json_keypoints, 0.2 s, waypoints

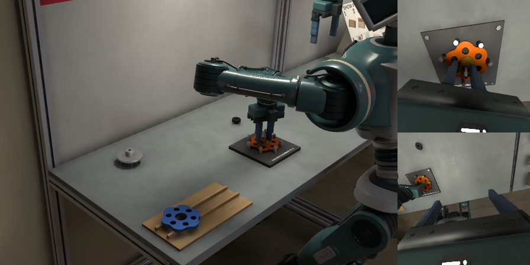R 339 -200 331, -1 0 -100, 0 -100 0, 110. L 346 79 43, 0 0 -100, -34 -94 0, 29. Base. Camera -495 1285 818, 61 -65 -46, -72 -69 3
{"right": {"points": [339.7, -199.1, 451.3, 338.8, -134.7, 330.9, 338.8, -264.7, 331.6]}, "left": {"points": [346.2, 78.8, 162.9, 337.5, 55.8, 42.9, 354.4, 101.8, 42.9]}, "base": [0.0, 0.0, 0.000]}

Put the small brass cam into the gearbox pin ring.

{"left": {"points": [346.2, 78.8, 157.8, 342.3, 68.8, 37.8, 349.6, 88.8, 37.8]}, "base": [-0.1, 0.0, 0.000]}
